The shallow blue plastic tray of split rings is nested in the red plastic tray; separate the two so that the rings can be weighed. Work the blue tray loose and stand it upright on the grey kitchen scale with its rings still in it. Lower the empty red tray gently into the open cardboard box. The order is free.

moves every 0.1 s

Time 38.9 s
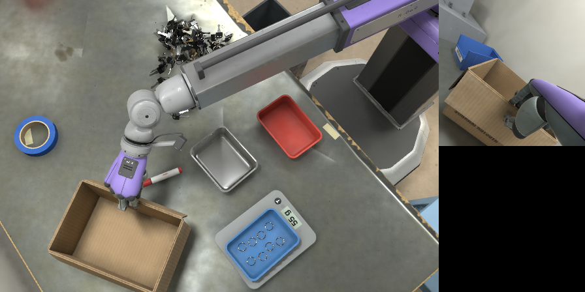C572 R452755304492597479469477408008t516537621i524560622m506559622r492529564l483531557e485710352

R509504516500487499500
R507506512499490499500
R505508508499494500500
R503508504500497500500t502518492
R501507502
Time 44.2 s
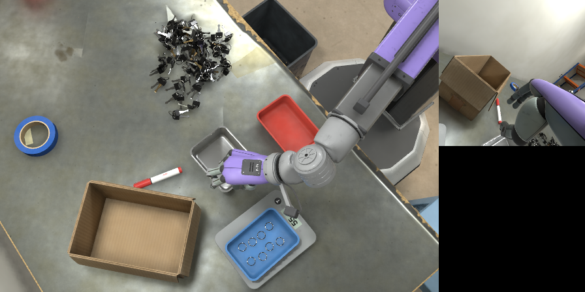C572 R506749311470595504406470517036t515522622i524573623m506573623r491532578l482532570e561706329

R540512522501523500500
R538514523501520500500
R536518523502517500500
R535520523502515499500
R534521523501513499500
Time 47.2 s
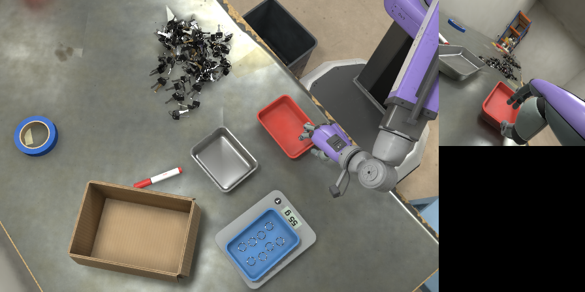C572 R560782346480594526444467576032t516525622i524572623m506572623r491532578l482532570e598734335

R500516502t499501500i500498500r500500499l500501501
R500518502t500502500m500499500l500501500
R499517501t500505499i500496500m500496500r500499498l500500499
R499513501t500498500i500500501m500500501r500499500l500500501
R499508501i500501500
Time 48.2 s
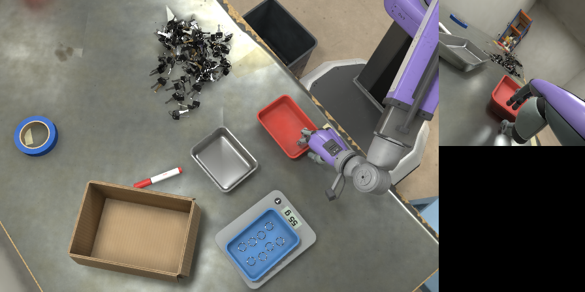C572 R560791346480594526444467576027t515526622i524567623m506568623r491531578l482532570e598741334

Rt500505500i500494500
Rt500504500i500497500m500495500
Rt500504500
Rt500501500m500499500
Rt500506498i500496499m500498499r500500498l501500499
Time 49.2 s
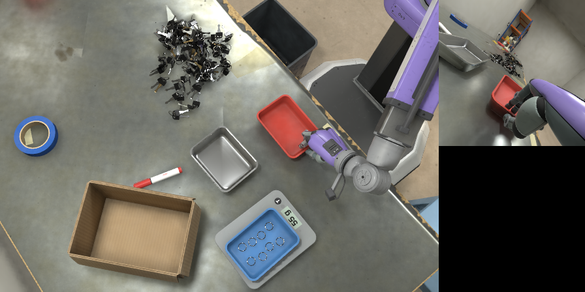C572 R560791346480594526444467576008t516537621i523559622m506560622r491531577l482532569e598741334

Rt499502501i501496499
Ri500497499m500496500
Rt500503500i500502500m500496500
Rt500504500i500503501m500496500
Rt500504500i500503501m500496500
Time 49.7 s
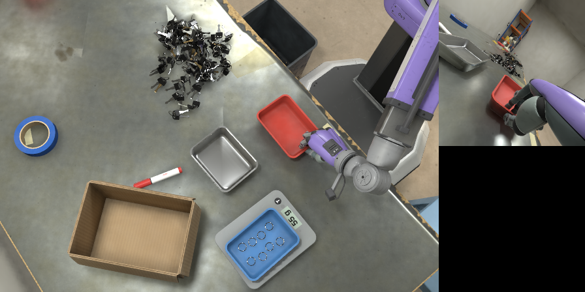C572 R560791346480594526444467576003t515539622i524559622m506555623r492531579l482532570e598741334

Rt500499500m500501500
Ri500499500
Ri500496499
Ri500495499
hold
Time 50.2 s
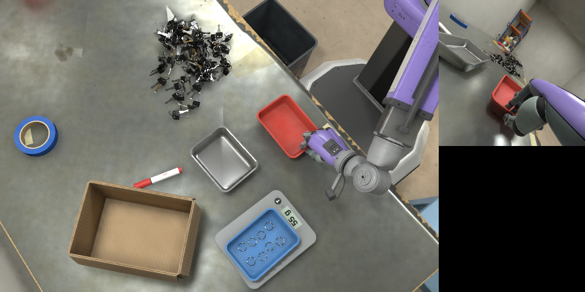C572 R560791346480594526444467576003t515538622i524555621m506556623r492531579l482532570e598741334

Ri500496499
Rt500503499i500499500m500498499r500500499
Rt501508497i499498499m500496498r500499497l501500498
Rt501512495i499497499m500494497r500499496l502499496
Rt501511496i499496499r500499496
Rt501509497i499495499r500499496l502499496
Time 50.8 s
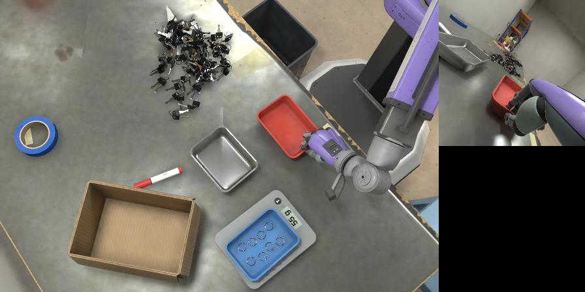C572 R560791346480594526444467576000t515540621i524555621m506554622r492530575l483531567e598741334

Rr500499496l501499496
Rr500499496l501499496
Rr500499496l501499496
Rt501511496m499495498r500499496l501500496
R500497501t502512495i499495498m499494498r500499496
R500493501t502513495i498494498r500499496
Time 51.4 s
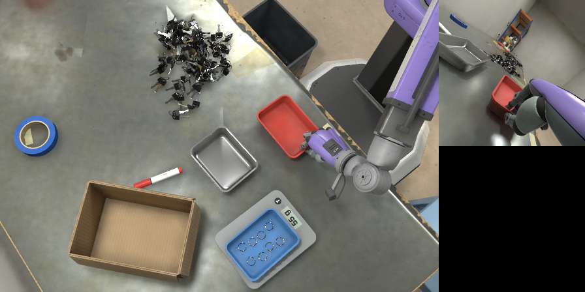C572 R560790346481594526444467576000t515540621i524554621m506554622r492529569l484530559e598741334

R500487501500501499500m500493497r500499496l500501498
R499482501r500500496
R499479501i499493498
R500480501
R500485501r500500497
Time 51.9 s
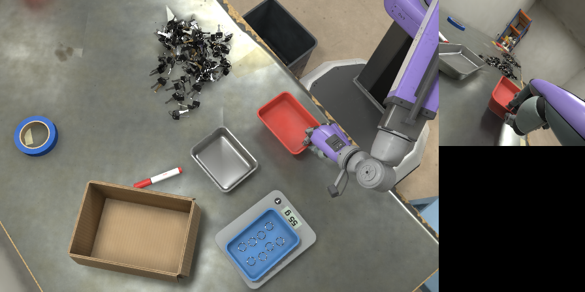C572 R560782346482595526444468577000t515540621i523554621m507554622r492528566l483531557e597734335

R500490501
hold
hold
hold
R496496499
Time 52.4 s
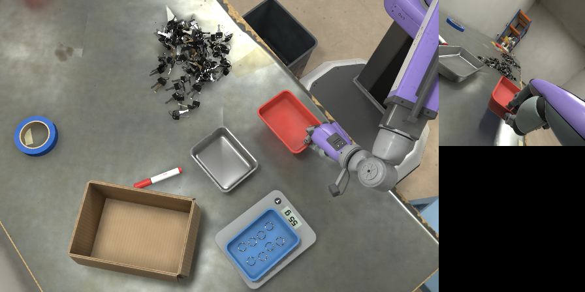C572 R560780346482595526444468577000t515540621i523554621m507554622r492528565l483531557e597732335

R492491495500498500500
R486484490500496500500
R480478486500495501500
R474472481500493501500
R469467477499492500500
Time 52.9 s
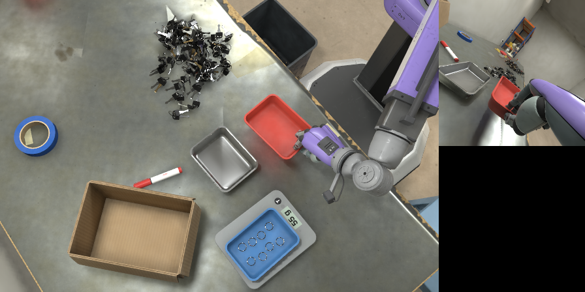C572 R550769338480595525438468572000t515540621i523554621m507554622r492528565l483531557e592725331

R466464475499491500500
R466464475499491501500
R464465474500490501500
R463467475500490501500
R461470475500489501500
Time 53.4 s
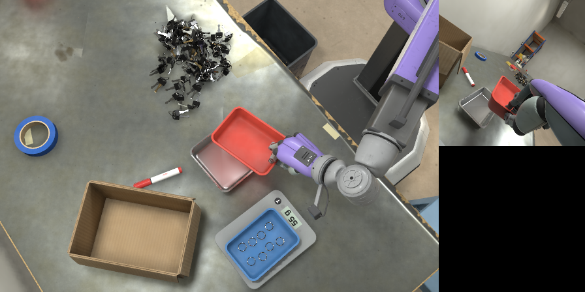C572 R532752325476595521427469561000t515540621i523554621m507554622r492528565l483531557e580711323

R459473475499488501500
R456477475499487501500
R454479475499486501500
R453482475499485500500t501512495i499495498m499492496r499501498
R453484476499485500500
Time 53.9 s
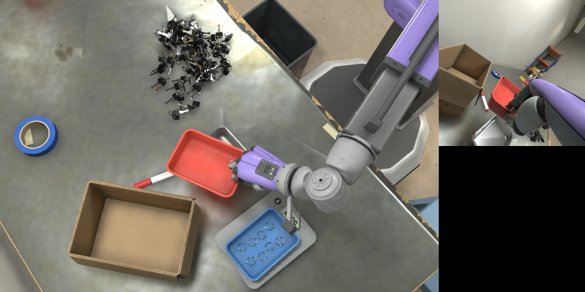C572 R509741311473595514415470543000t515540621i524554621m507554622r492528564l483531557e564701317

R452488476499484501500
R450491477499483501500
R450495478499483500500
R450498478499483500500
R449500479499483501500
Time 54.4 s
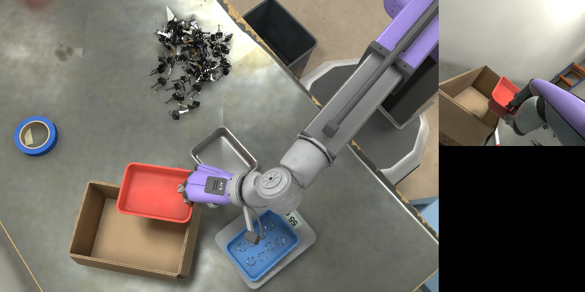C572 R483738299471596506406471517000t515540621i524554621m507554622r492529564l483531557e543698314

R450500479499483501500
R456500482499484500500
R464500486499487500500
R474500490498491501500
R484500494498494501500
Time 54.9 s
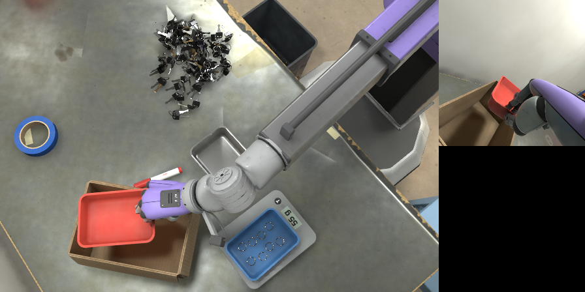C572 R464739290471596499404471496000t515540621i524554621m507554622r492529564l483531557e524698313

R493500498
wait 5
R501498501
hold
hold
hold
R501504502500500498500
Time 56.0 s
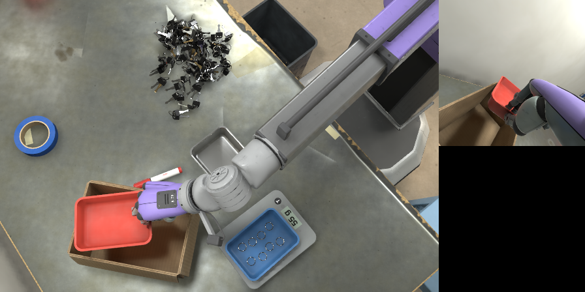C572 R463739290471596498405470495000t515540621i524554621m507554622r492529564l483531557e523698313

R500511502500500496500
R499522502501500493500
R499531501501500490500
R499538501501500487500
R499542502501500485500
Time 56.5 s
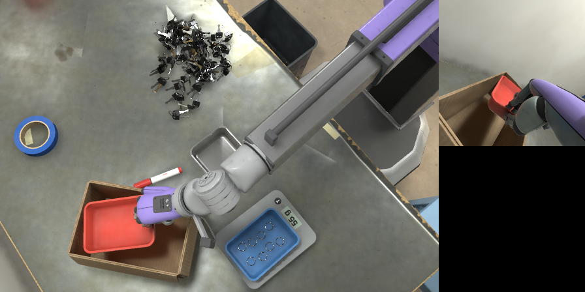C572 R463752290485599499401485494000t515540621i524554621m507554622r492529564l483531557e517705313

R499543502500499485500t502512495i499496498m499491495
R499541502500500486500
R500537502501500488500
R500531502501500491500
R500525502
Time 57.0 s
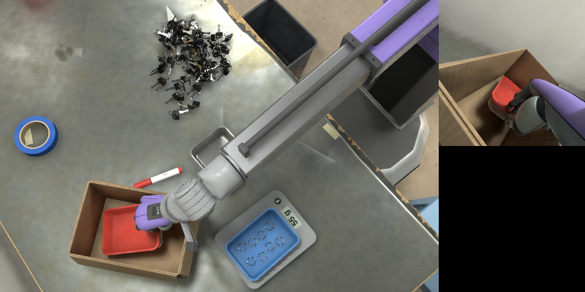C572 R464773290507600501400507494000t515540622i524554621m507553622r492529564l483531557e507717312

R500521501500500498500
R500518501
R500517501
R500515501
R500513501
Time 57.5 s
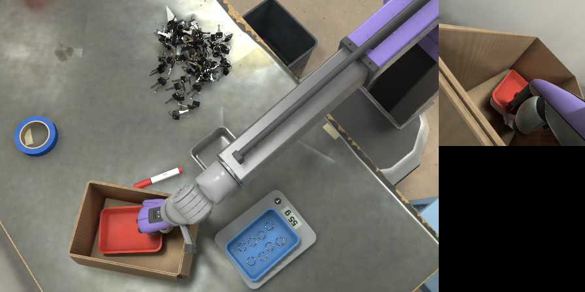C572 R463783290509600501401509494000t515540622i524553621m507553621r492529564l483531557e506726311

R500510501
R500506501t501510496i499497499m499495497r500500499l501500500
Rt500503499i500499500m500498499l501500500
Rt500500499i500501500m500501500r499500500l500500501
Rt500499500r499500500l500500501
R501499501i500501500m500501500r499500500
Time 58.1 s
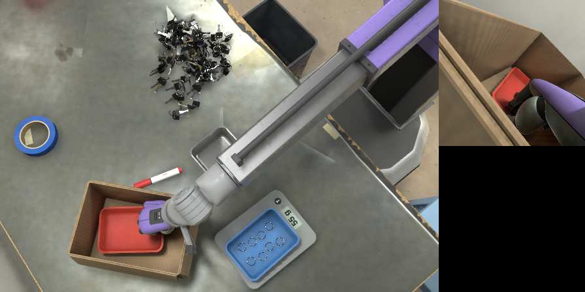C572 R463787290509600501401509494002t515537622i524554621m507554622r492529565l483531557e506729311

Ri500501500m500501500r500500499
Rt500498500i500504501m500503500l501500500
Rt500493500i500508502m500507501r500500503l500500504
Rt500490500i500511502m500511501r500501506
Rt500493500i500509501m500510501l500501509
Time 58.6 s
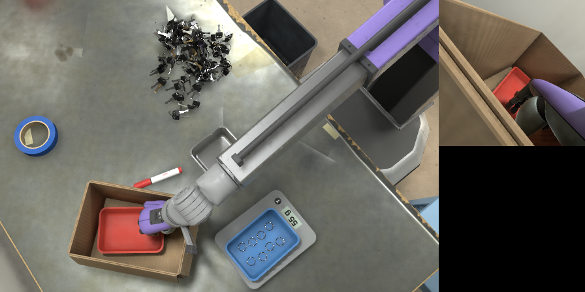C572 R464787290509600501401509494018t515530622i524563623m507562622r492529569l482531560e506729311

Rl500500505
Ri500502500r500501503l500500506
Rr500501503l500500505
Rr500501503
Rr499501503l500501503
Rr499501503l500501502
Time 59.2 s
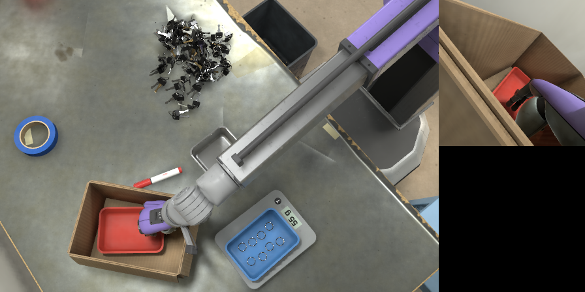C572 R464787290509600501401509494024t515528622i524567623m507567623r491531576l482531568e506729311

Rl500501502
Rl500501502
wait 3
Rl501500501
hold
hold
R500494501
R500488501499500501500
R500477501499500503500
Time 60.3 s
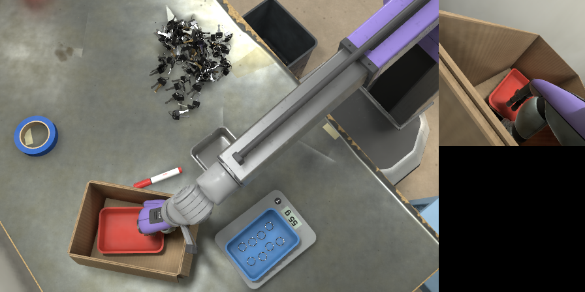C572 R463784290508600500400508494024t515528622i524567623m507567623r491532578l482532570e506727311

R500468502499500505500
R501459501499501508500
R502452501499501510500
R503448501499499513500
R502447502499498514500t500499500i500501500m499502500
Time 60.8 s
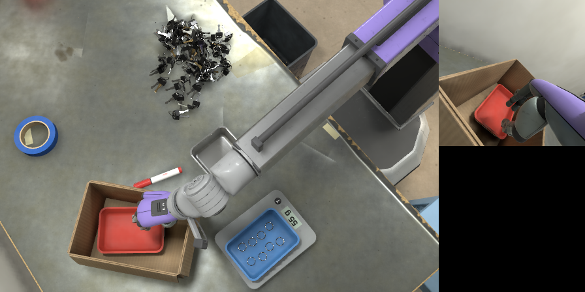C572 R463761291491600499401491494024t515528622i524567623m507567623r491532578l482532570e513712313

R501456504499494512500t500495500i500505500m499505500
R499467507499489509500t500492500i500508500m500508500
R497481511499483506500
R496490513499478503500m500504500
R495495514499476501500
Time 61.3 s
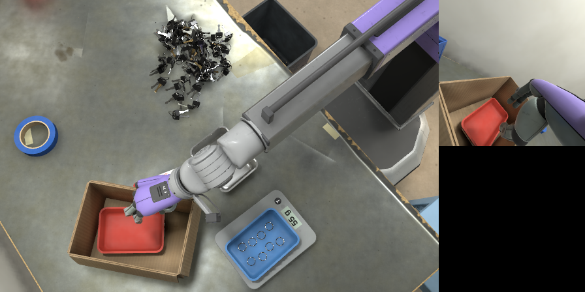C572 R462749294480598493408479468040t515520622i524575623m506575623r491532578l482532570e517704324

R494496515499475500500
R494497515499475500500
R494497515499475500500
R495497515499475500500
R494497514499474500500
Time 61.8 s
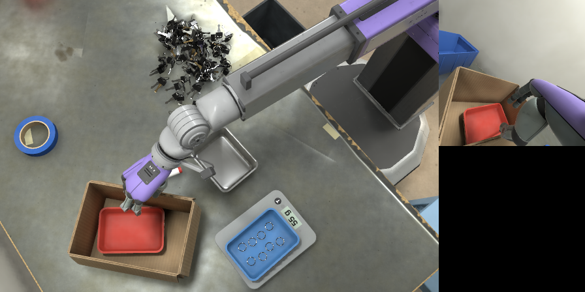C572 R459748301485598485430479432040t515520622i524575623m506575623r491532578l482532570e507703341

R494498514499474500500
R494498514499475499500
R494497514499474499500
R494497513499475500500
R495499512499477500500
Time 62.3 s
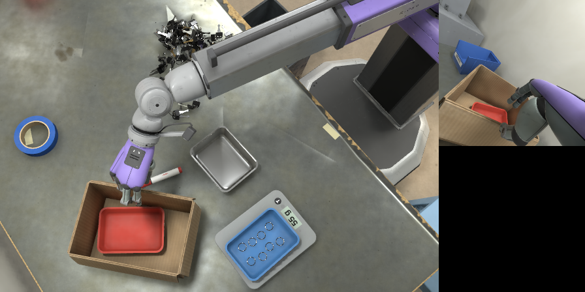C572 R456747307492598480466478409040t515520622i524575623m506575623r491532578l482532570e491702354

R496502511499481499500
R498504508499487499500
R499505505500492499500
R500503502
hold
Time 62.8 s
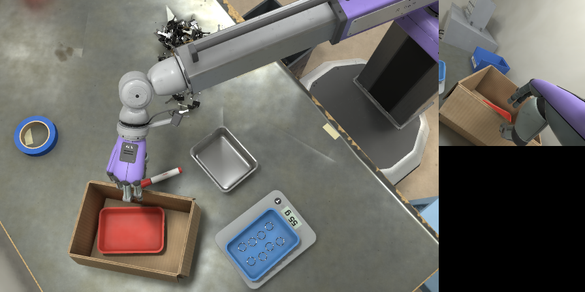C572 R455749310496598478482478404040t515520622i524575623m506575623r491532578l482532570e482704357

hold
hold
R501502501
R501506501t500503500i500497500m500498500
R501512501499500501500t500504500m500499500
R501516500t501508498i500494499m500497499r500499497l501500498
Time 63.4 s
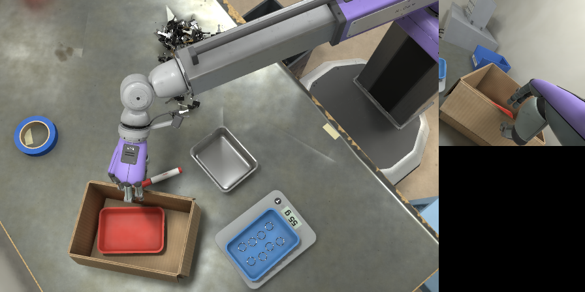C572 R455753310496597478482477404035t515523622i524572623m506574623r491532578l482532570e482707358

R502518500t500501500i500499500m500498500r500499500l501501500
R502517501
R501513501r500500501
R500507501l500500501
R501503501
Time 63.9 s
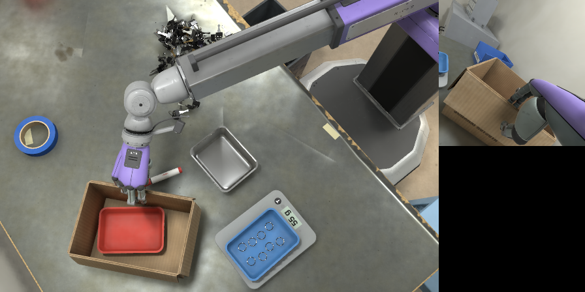C572 R455760310496597477482477404034t515523622i524572623m506572623r491531579l482532570e482714358

hold
hold
Rt500504500i500495500m500497500
Rt500505500i500494500m500495500
Rt500505500
Rt500501500m500499500r500500499
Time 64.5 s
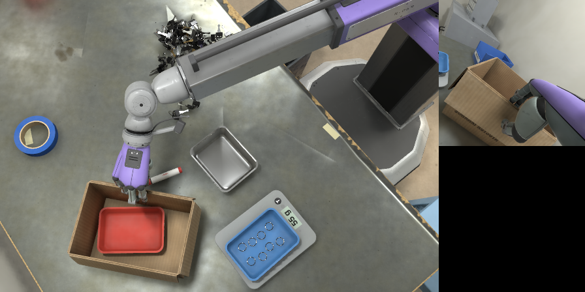C572 R455760310496597477482477404024t515528622i524566623m506567623r491531579l482532570e482714358

Rt500505498i500496499m500498499r500500497l501500499
Rt500501500i500499500m500499500r500500499l500500501
Rt500501500i500499500l500500501
Rt500504499i500498499m500498499r500499498l501500499
Rt500501500i500497499m500498500r501500500l501501501
Rt500503500i500495499m500496500r501500500
Rt500502501i500499500r500500501
Ri500504501m500496501l500500501
Rt500503501m500496501
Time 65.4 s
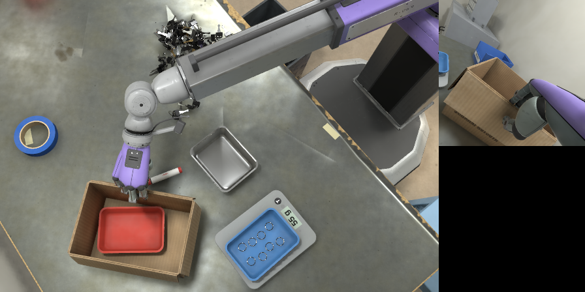C572 R455760310496597477482477404014t515533622i524562622m506562623r492531579l482533571e482714358

Rt500504500m500496500r500500499
Rt500504500
Rt500501500i500499500
Rt500505498i500496499m500496498r500500498l501500499
Rt501509496i499494499m500493497r500499496l501499497
Rt501511496i499494499l502499496
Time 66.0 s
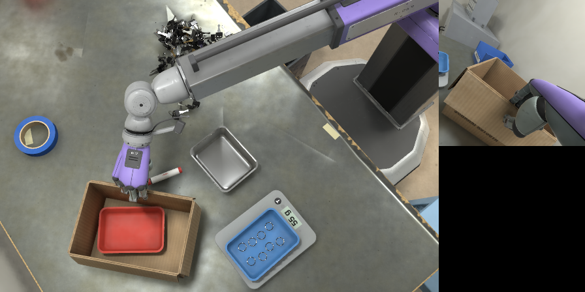C572 R455760310496597477482477404010t516536622i523562623m506560623r492531576l482532569e482714358

Rm500493497r500499496l502499496
Rr500499496l502500496
Rr500499496l501499496
Rr500499496l501499496
Rr500499496l501499496
Rr500499496l501500497
Rr500499496l500500497
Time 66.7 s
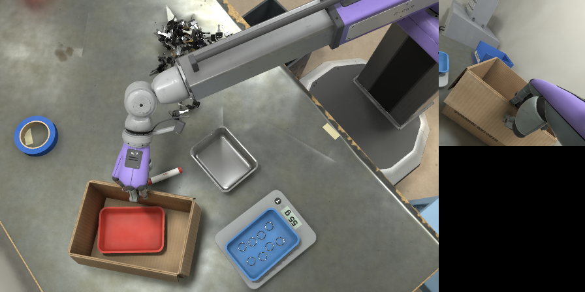C572 R455760310496597478482477404009t516536622i523562623m507560623r492528568l484530559e482714358

Rt501510496r500499496
hold
Rr500500496l500501499
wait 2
R500496500t501515494i499494498m499490496r500501498
R500492499500501500500t502519492i499492498m499489495
R498488496500504500500t502520492i499491498m499488495l501500500
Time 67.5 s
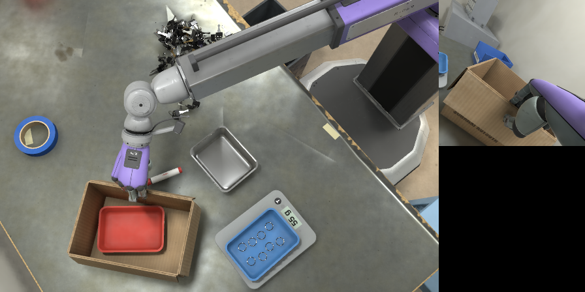C572 R455758309496597478481478404008t516537621i523561622m507559623r492529565l483531557e482713357

R497487493500508501500r499500498
R495488489500511501500
R494490486499514500500
R492494484499515500500
R492496483499516501500
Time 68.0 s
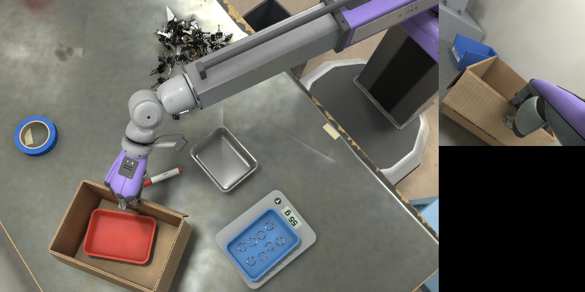C572 R451755302491598480460478411008t515537622i523560622m507559623r492529564l483531556e486709351

R492497482500516501500
R492498482500516501500
R492499481499516501500
R492500480499516501500
R491501480499516502500
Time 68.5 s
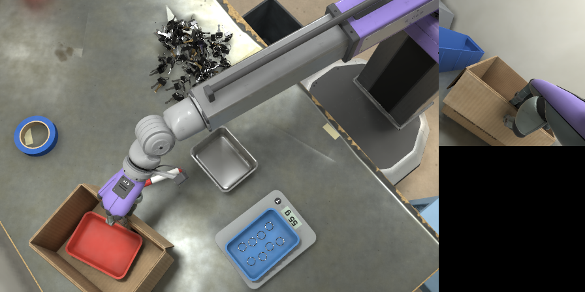C572 R447755292486598483437478425008t515537622i523559622m507559623r492529564l483531556e490709338

R491502480499516502500
R492503482498513502500
R494505486498510503500t503521491i499494498
R496507492498507502500
R498508497499504501500
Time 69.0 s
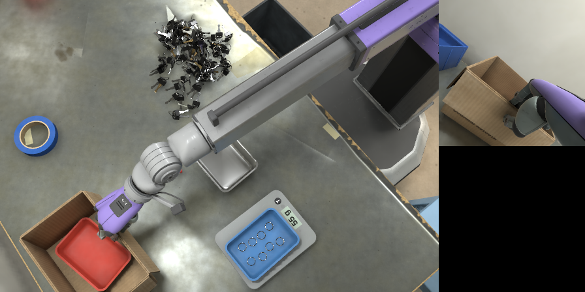C572 R443758285481597484425475439008t516537622i523560622m507559623r492529564l483531556e492713327

R499506500
R501504500t502516494i499495499m499491497r500500499
R501501501500500501500t501505498i500498500m499497499l500500501
R501500501t500499500i500501500m500501500r499500500l499500500
Rr499500500l501500500
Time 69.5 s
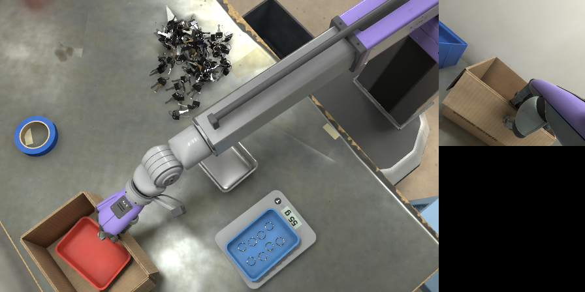C572 R443760285480597484425474440011t515535622i523561623m507560624r491528564l482531556e493715326

Rt500499500i500501500m500501499r500500499l501500500
Rr501500500l501500500
Rt500497500i500502500m500503499
Rt500493500i500507500m500507500r500500503l500500502
Rt500489500i500513500m500510500r499499505l500500508
Rt500489500i500516499m500511500r499501509l500500507
Ri500508500m499507500r499501506l500501510
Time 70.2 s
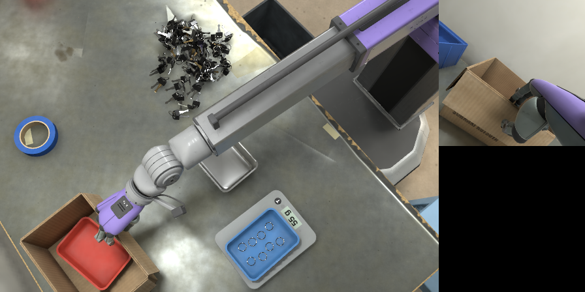C572 R443760285480597484425474440032t515525622i523574623m507571623r492528570l482530562e493715326

Ri500501500r500501504
Ri500496500r500501503
Rr500501503l500502504
Rl500501502
Rr500501502l500501502
Rl500500502
hold
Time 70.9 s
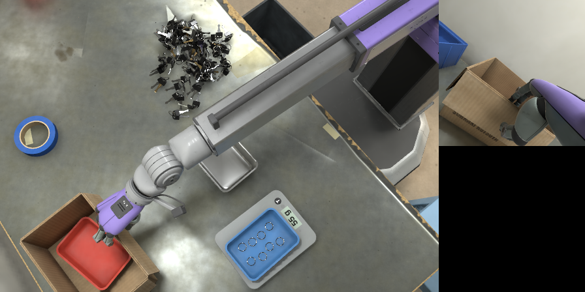C572 R443760285480597484425474440038t515521622i523574623m506574623r492531578l482532570e493715326

hold
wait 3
R500495501
R500490501
R501482502
R504476503499501501500t500498500i500502500m500502500
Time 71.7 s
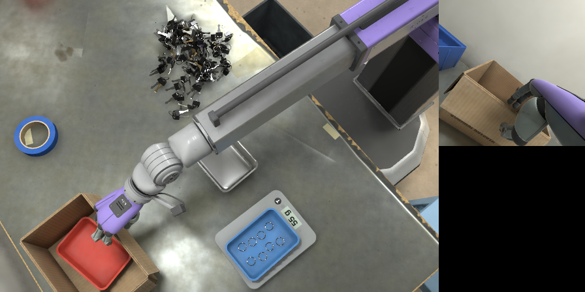C572 R443755285479597484425474440038t515521622i523574623m506574623r492531578l482532570e493712326

R509472508497501503500t500494500i500505500m500506500
R516472513495500505500t500491500i500509500m500509500
R524474520493500508500t500490500i500509500m500509500
R529476524491500511500
R530479525491500511500
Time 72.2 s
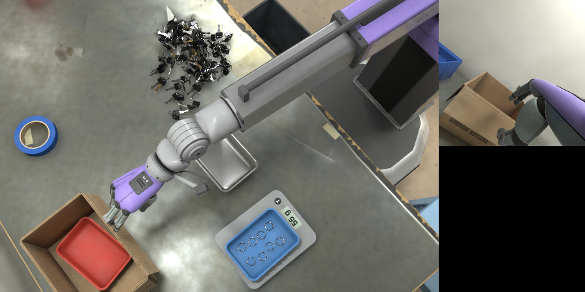C572 R453742293467591474429458444059t515510622i524584623m506584623r492531578l482532570e506706336

R528482524492500510500
R520487518494500507500
R513492512496500505500
R506496506
hold
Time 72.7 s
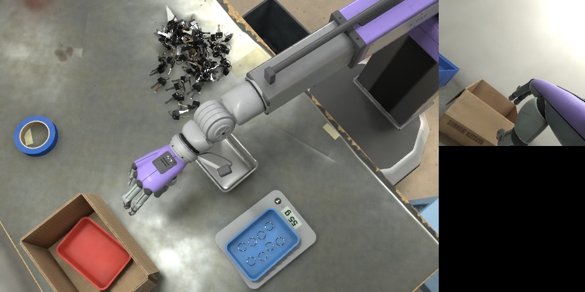C572 R460737299458585467433447447060t515510622i524585623m506585623r492531578l482532570e519707346

hold
hold
hold
hold
hold
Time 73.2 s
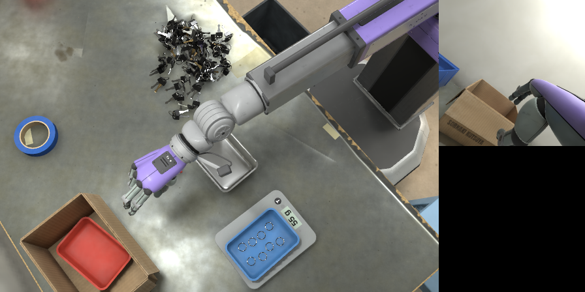C572 R460737299458585467433447447060t515510622i524585623m506585623r492531578l482532570e519707346

hold
hold
hold
hold
hold
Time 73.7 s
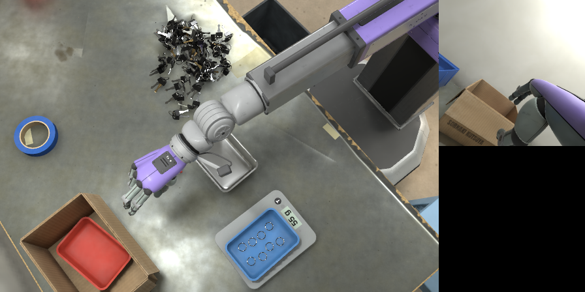C572 R460737299459585467433447447060t515510622i524585623m506585623r492531578l482532570e519707346

done
